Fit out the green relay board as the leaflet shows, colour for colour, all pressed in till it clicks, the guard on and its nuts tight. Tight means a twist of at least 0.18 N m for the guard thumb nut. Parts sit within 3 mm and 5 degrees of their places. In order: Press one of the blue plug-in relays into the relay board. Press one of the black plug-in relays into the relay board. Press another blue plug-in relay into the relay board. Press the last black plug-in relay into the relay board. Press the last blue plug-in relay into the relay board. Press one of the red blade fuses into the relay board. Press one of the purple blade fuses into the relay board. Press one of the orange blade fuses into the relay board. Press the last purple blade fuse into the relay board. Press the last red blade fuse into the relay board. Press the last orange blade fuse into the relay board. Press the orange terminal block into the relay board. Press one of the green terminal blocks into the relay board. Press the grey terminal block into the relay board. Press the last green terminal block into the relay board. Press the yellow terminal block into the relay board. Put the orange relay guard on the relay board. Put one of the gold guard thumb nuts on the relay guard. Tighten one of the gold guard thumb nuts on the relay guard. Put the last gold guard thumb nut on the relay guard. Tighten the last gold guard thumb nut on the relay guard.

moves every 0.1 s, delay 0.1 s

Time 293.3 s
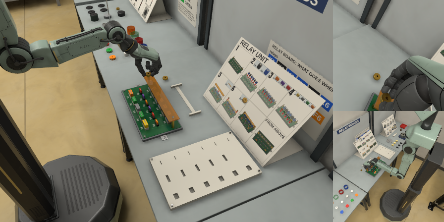C544 R476671488500600500595500530017t520538648i531574650m508574650r487551567e372613435

R500500500500526500500
R500500500500527500500
R500500500500527500500
R500500500500530500500
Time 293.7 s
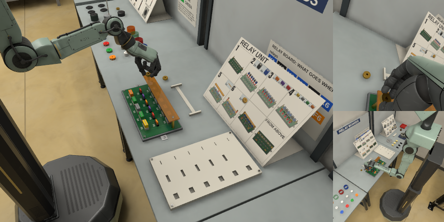C544 R476671488500600500600500490017t520538648i530574650m508574650r487551567e374613436

R500500500500532500500t500514496i499492498m499494497r500501500
R500500501499534500500
R500500501499537501500
R500500500500538501500
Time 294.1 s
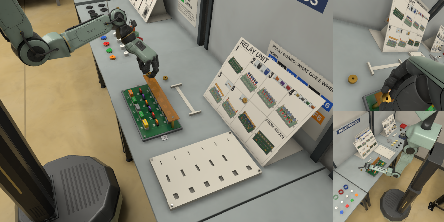C544 R476671488501600500582500443016t519538648i531573650m507574649r487552567e381612443

R500500500500538501500
R500500500500538501500
R500500500499538501500
R500499500499528501500
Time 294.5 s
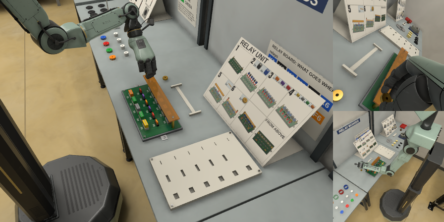C544 R476671488501600501536500407016t519538648i531573650m507574649r487552567e395608456

R500499499500512501500
hold
R499499499500500500500
hold
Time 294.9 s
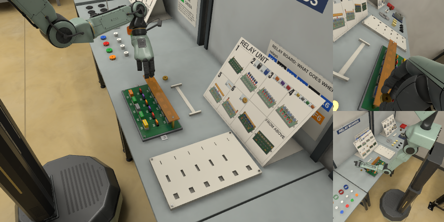C544 R476671488500600500518500402016t519538648i531573650m507574649r487552567e401605461

Rt501513496m500494498
Rt500506498i499497499m500497499
R500500500500499500500t500499500i500501500m499500500
R500499500500496500500m500501500
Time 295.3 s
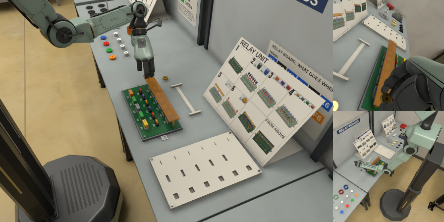C544 R476671488500600500518500402017t519537648i531573650m507574649r487552567e401605461

R500497500500493500500i500501500
R500497500500484500500t500499500i500501500m501501500
R499499500500472500500i500501500m500502500
R499500500500464500500t500496500i500504500m500504500
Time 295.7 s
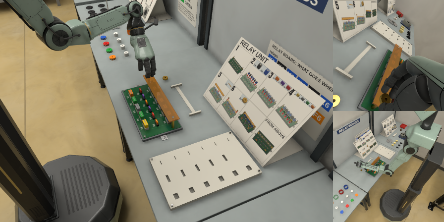C544 R476670488500600500537500407021t519536649i531575650m507575650r487552567e398606459

R499500500501462500500
R500500500501461499500t500498500m500502500r500500501
R500500499501461499500i500502500r500498505
R500500499500463499500r500497508
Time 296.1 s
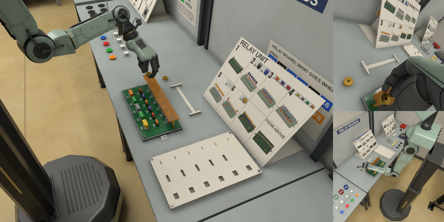C544 R476670488499600500582501443027t519533649i531579650m507579650r487552568e385611447

R500500500500466499500m501501500r500497508
R500500500501469499500r500499506
R500499500501471499500r500500504
R500500499501473499500r500500503
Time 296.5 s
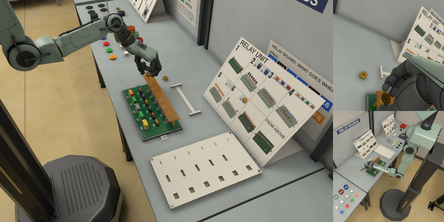C544 R476670488499600499599501490028t519533649i531580650m508580650r487548577e376613438

R500500499501474499500
R500500500501475500500
R500500500501476500500
R500500500501476500500
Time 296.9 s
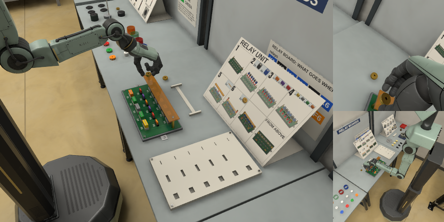C544 R476670488500600500595500530028t519533649i531580650m508580650r487548579e372613435

R500500499500475500500
R501500499500475500500
R501500500501476500500
R501499500501474500500
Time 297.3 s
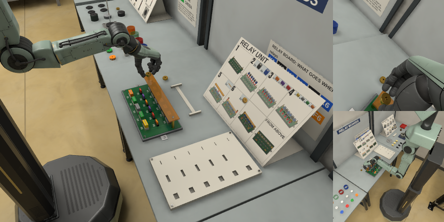C544 R476670488500600500577500563028t519533649i531580650m508580650r487548579e374613436

R500500499500472500500
R501500499500471500500
R501500500499468501500
R501500500499466501500
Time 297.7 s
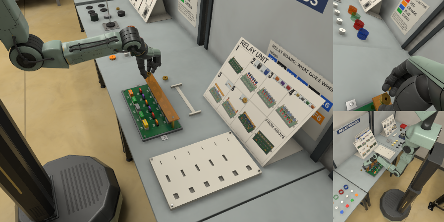C544 R476670487501600500549499587028t519533649i531580650m508580650r487548579e381612437

R501500500500464501500
R500500500500462501500
R500500500499462501500
R501500500499462501500
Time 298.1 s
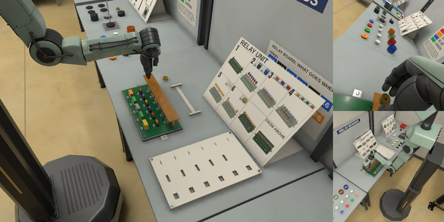C544 R476670488501600501488500599028t519533649i531580650m508580650r487548579e398609440

R501500500499462501500
R500500500499462501500
R500499500499462501500
R500499500499466501500
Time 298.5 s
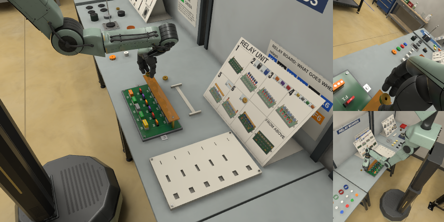C544 R476670488501600501435500576028t519533649i531580650m508580650r487548579e415603445

R500499500499481501500
hold
hold
hold
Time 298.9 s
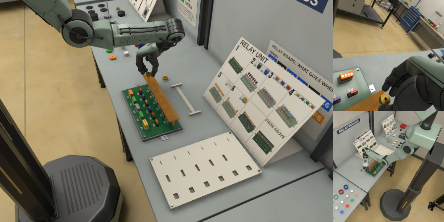C544 R476670488500600501419499558028t519533649i531580650m508580650r487548579e423598450

R500502500i500498499
R500503500500501500500t500504500i500494499m500496500
R500502500500502499500t500505500i500494500
R500501500500505499500m500495500
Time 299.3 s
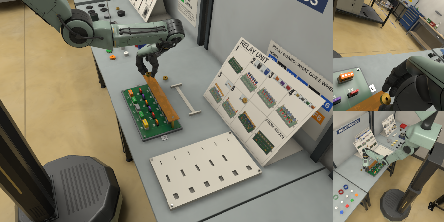C544 R476670488500600500419500559024t519534649i531576650m508578650r487548579e423598450

R500500500500518500500t500501500m500495500
R500500499500532500500t500499500i499501500m500495500
R499500499500538500500t500501500i499498500m500499500
R499500499500539500500t501507499i499495499m500498499r500500499
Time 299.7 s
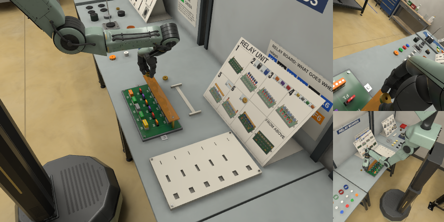C544 R476670488500600500444500583021t519535649i531575650m508575651r487548579e417602446

R500501499500539500500t502513497i499492498m499495497r500500496
R500501500500539499500t502516495i499492497m499492496
R500500500500538499500i499492497r500500496
R499500500501538499500i499491497m500492497r500500497
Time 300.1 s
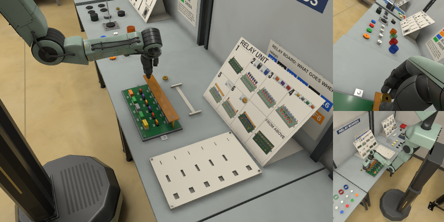C544 R476671487499600499501501600017t519538648i531574650m508574649r487548576e399609441

R499500500501536499500t502514496r500500497
R500500500500534499500r500500497
R500500500500532499500r500501497
R499500500500529499500
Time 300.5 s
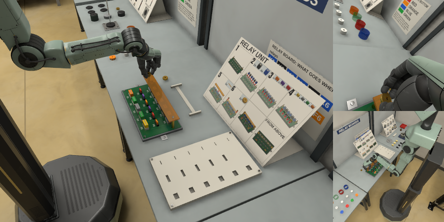C544 R476671487499600500547500588016t519538648i532573650m508574649r487548573e383612438

R500500500500527499500t502515496r500501497
R500500500500526500500
R500499500500525500500
R500500500500525500500r500502499
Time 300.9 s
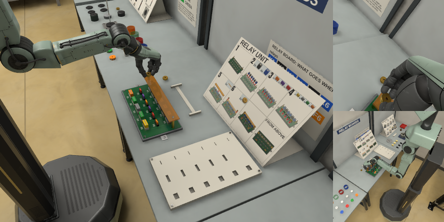C544 R476671488500600500583500556016t519538648i532573650m508574649r487550569e374613436

R500500500500525499500
R500499500499525499500
R500500500499525500500
R500500500500525500500
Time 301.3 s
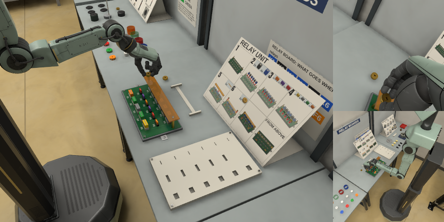C544 R476671488500600500598500521016t519538648i532573650m508574650r487551568e372613435

R500500500500526500500
R500500500500528500500
R500500500500530501500
R500500500500532501500
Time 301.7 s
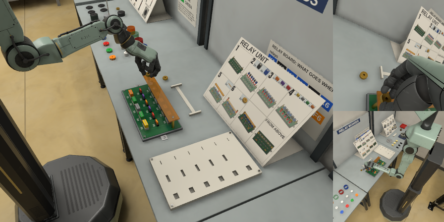C544 R476671488501600500599499485016t519538648i532573650m508574650r487551568e375613437

R500500500500534500500
R500500500499537500500
R500500500499538501500
R500500500500538501500
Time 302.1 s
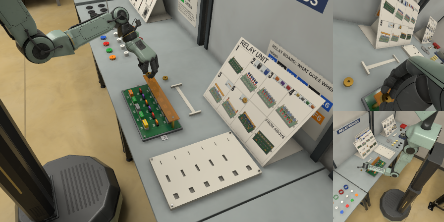C544 R476671488501600500572499431016t519538648i532573650m508574650r487551568e385612447

R500499500500539501500
R500499500500538501500
R500499500500528501500
R500499500500512501500
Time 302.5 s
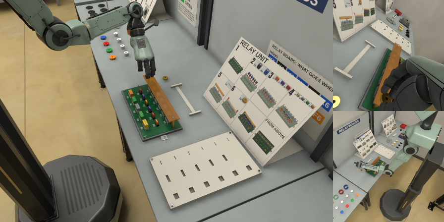C544 R476671488501600500523500403016t519538648i532573650m508574650r487551568e398606459

hold
Rt502511497i498493498m500496499r499500499
hold
Rt501505499i499497499m500498499r500500499
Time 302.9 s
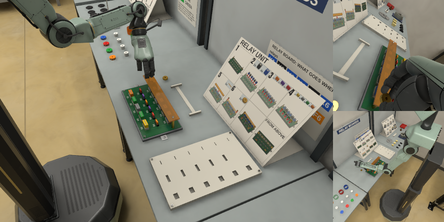C544 R476671488500600500518500402017t519538648i531573650m508574650r486552568e401605461

R500500500500499500500t499500500i500499500m500499500r501500501
R499499500500497500500t500499500i501500500m500500499
R499497500500494500500i500501500m500501500
R500497500500484500500t500499500
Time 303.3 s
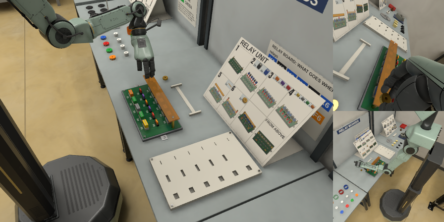C544 R476670488500600500521500402020t519536649i532574650m508575650r487551568e401605461

R500499500500471500500i499501500m500502500
R499500500500464500500t500496500i500504500m500504500
R499500500500462499500m500505500
R499500500501462499500t500498500m500503500r500499501
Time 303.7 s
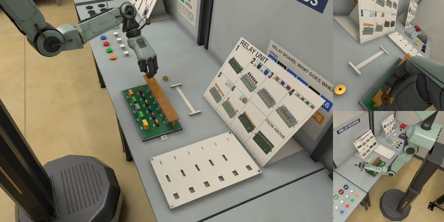C544 R476670488499600500562500421024t519534649i532577650m508578650r487552568e392609453

R500500499501462499500i500502500r500498505
R500500499500463499500t501500500i499501500r500499506
R499500499500466499500r500499507
R500500500501469499500r500499506
